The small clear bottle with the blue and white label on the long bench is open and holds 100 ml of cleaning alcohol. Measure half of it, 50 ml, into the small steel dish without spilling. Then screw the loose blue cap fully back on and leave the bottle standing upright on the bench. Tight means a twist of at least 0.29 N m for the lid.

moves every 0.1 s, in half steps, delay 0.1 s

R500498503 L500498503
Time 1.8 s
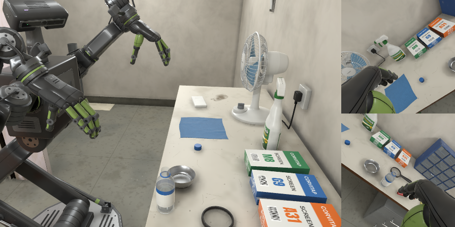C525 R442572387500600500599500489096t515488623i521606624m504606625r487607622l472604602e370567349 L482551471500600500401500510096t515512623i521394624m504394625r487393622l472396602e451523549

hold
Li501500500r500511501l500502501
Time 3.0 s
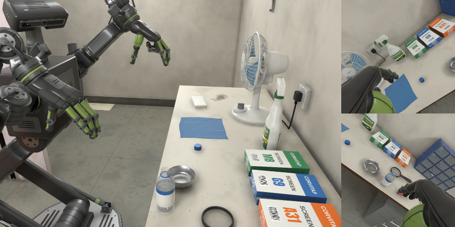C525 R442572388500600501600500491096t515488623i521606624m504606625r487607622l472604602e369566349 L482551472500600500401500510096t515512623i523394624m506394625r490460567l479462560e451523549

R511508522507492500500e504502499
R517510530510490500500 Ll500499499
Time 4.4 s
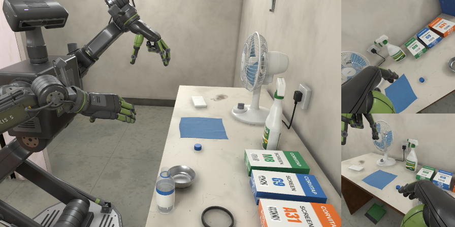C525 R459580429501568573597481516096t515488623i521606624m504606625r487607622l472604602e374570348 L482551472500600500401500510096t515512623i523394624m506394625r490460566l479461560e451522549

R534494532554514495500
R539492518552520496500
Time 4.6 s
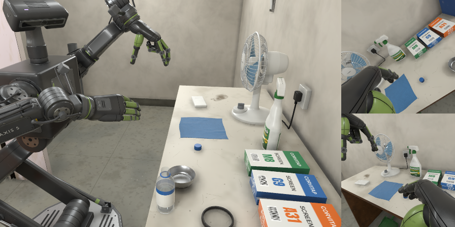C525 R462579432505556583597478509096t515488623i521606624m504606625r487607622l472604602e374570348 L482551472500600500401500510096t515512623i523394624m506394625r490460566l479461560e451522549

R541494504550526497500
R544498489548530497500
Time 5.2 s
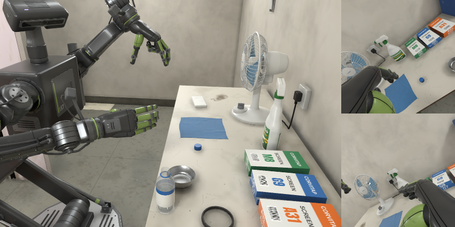C525 R478579425541511591590481462096t515488623i521606624m504606625r487607622l472604602e375573348 L482551472500600500401500510096t515512623i523394624m506394625r490460566l479461560e451522549

R533520438523546498500
R526522435519548498500
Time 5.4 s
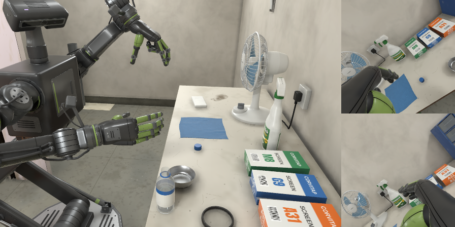C525 R483581415560502580580486441096t515488623i521606624m504606625r487607622l472604602e376574348 L482551472500600500401500510096t515512623i523394624m506394625r490460566l479461560e451522549

R520524433516548501500
R512526433513546500500
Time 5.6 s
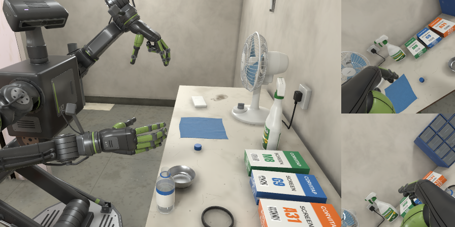C525 R485583409570499571571489430096t515488623i521606624m504606625r487607622l472604602e377575348 L482551472500600500401500510096t515512623i523394624m506394625r490460566l479461560e451522549

R505528436508542501500
R500528440505540504500
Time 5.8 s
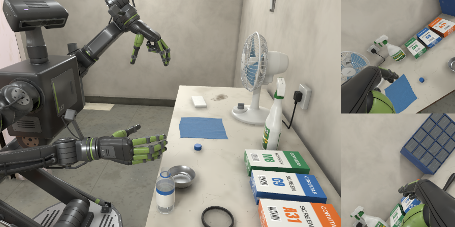C525 R486587401581497559559492419096t515488623i521606624m504606625r487607622l472604602e377577348 L482551472500600500401500510096t515512623i523394624m506394625r490460566l479461560e451522549

R495528444505538504500
R490528450504534505500
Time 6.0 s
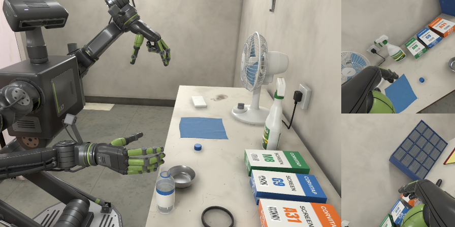C525 R486590394588497547547494412096t515488623i521606624m504606625r487607622l472604602e378578348 L482551472500600500401500510096t515512623i523394624m506394625r490460566l479461560e451522549

R488526457502530506500
R488522464501528504500
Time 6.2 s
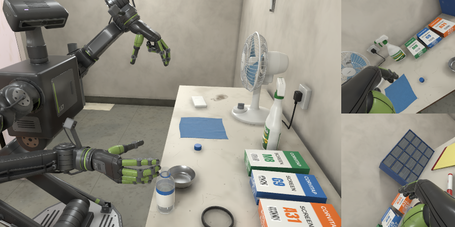C525 R485594389593499536536496407096t515488623i521606624m504606625r487607622l472604602e378578348 L482551472500600500401500510096t515512623i523394624m506394625r490460566l479461560e451522549

R487518470501522504500
R489516476499518506500
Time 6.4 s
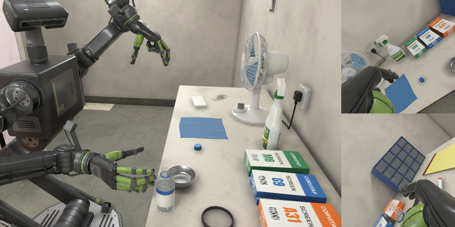C525 R484596385596500528528497404096t515488623i521606624m504606625r487607622l472604602e378579348 L482551472500600500401500510096t515512623i523394624m506394625r490460566l479461560e451522549

R491510484498514504500
R493506490500508503500
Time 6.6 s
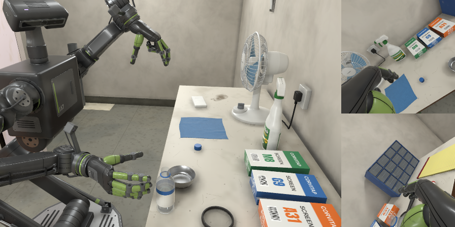C525 R483598382597502522522497403096t515488623i521606624m504606625r487607622l472604602e379580348 L482551472500600500401500510096t515512623i523394624m506394625r490460566l479461560e451522549

R496502495500504500500
hold
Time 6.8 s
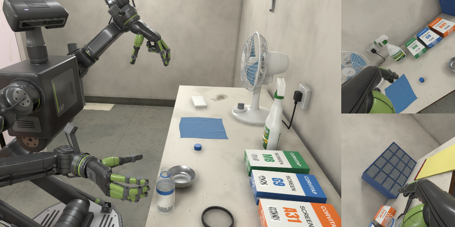C525 R482598381598503521521497402096t515488623i521606624m504606625r487607622l472604602e379580348 L482551472500600500401500510096t515512623i523394624m506394625r490460566l479461560e451522549

hold
R500496503
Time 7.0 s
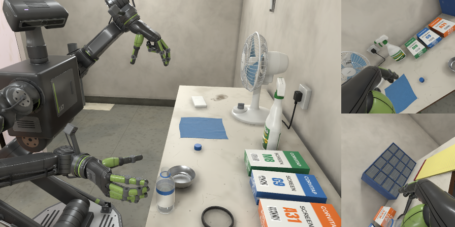C525 R482598381598502521521497402096t515488623i521606624m504606625r487607622l472604602e379580348 L482551472500600500401500510096t515512623i523394624m506394625r490460566l479461560e451522549

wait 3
R498496504
R499494506
hold
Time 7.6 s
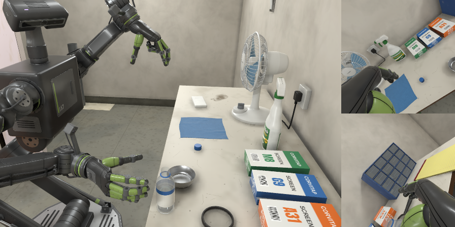C525 R482598382598502521521497402096t515488623i521606624m504606625r487607622l472604602e379580348 L482551472500600500401500510096t515512623i523394624m506394625r490460566l479461560e451522549

R500498503
hold
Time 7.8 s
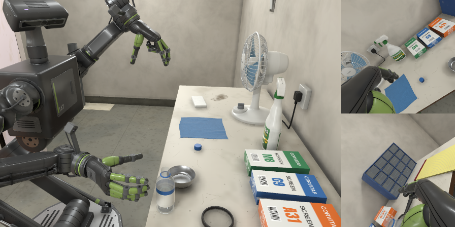C525 R482598382598502521521497402096t515488623i521606624m504606625r487607622l472604602e379580348 L482551472500600500401500510096t515512623i523394624m506394625r490460566l479461560e451522549

Rr500498500l500498501
R511506504t500505502i500497501m500498500
R529518508t500503501m500496500r500497500
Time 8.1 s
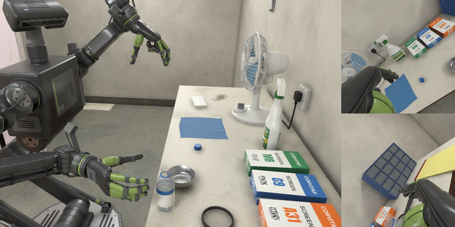C525 R483599382598502521521497402096t515489623i521605624m504606625r488605622l472603603e380582348 L482551472500600500401500510096t515512623i523394624m506394625r490460566l479461560e451522549

R554534512t500505501i500496501m500495500r500495500l500499501
R576548515501500502500t500505500i500490500m500491500r500491500l500495503e562578519
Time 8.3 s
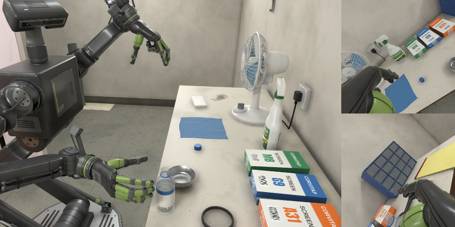C525 R491604383598502521521497402093t515493624i521601625m504602625r488601622l472602604e384589349 L482551472500600500401500510096t515512623i523394624m506394625r490460566l479461560e451522549

R578548517t500505500i500495500m500495500r500495500l500493503
R565540516t500508500i500492500m500491500r500492500l501492504
